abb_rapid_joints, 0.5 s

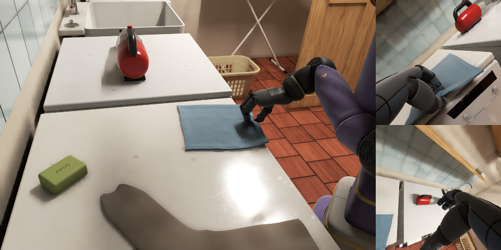R joints 121 5 -85 82 -99 93 -104, 485 36 479, 0 0 -100, 100 0 0, 83, tips 17 -11 104, 26 92 107, 7 92 107. L joints 11 10 -54 103 -40 -99 87, 392 128 14, 22 15 -96, -74 -62 -26, 7, tips 17 -28 106, 26 -51 107, 7 -51 107. Torso joints 441. Camera 192 811 452, 42 -72 -56, -85 -52 4
T_ROB_R: MoveAbsJ [120.7,5.2,-85.4,82.3,-99.4,92.6,-103.5], vmax, fine, tool0;
T_ROB_R: g_MoveTo 82.6;
T_ROB_R: Set_thumb [16.7,-10.8,104.2];
T_ROB_R: Set_index [26.3,91.7,106.6];
T_ROB_R: Set_middle [7.2,91.7,106.6];
T_ROB_L: MoveAbsJ [11.2,10.4,-53.9,103.2,-40.0,-99.3,86.5], vmax, fine, tool0;
T_ROB_L: g_MoveTo 7.4;
T_ROB_L: Set_thumb [17.1,-28.1,105.7];
T_ROB_L: Set_index [26.3,-51.1,106.8];
T_ROB_L: Set_middle [7.2,-51.1,106.8];
Set_torso [440.7];

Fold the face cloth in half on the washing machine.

T_ROB_R: MoveAbsJ [120.7,5.2,-85.4,82.2,-99.4,92.6,-103.6], vmax, fine, tool0;
T_ROB_L: MoveAbsJ [11.2,10.3,-51.8,103.9,-36.3,-99.3,84.8], vmax, fine, tool0;
T_ROB_L: g_MoveTo 0.0;
T_ROB_L: Set_thumb [17.0,-37.5,105.4];
T_ROB_L: Set_index [26.3,-47.6,106.3];
T_ROB_L: Set_middle [7.2,-47.7,107.0];
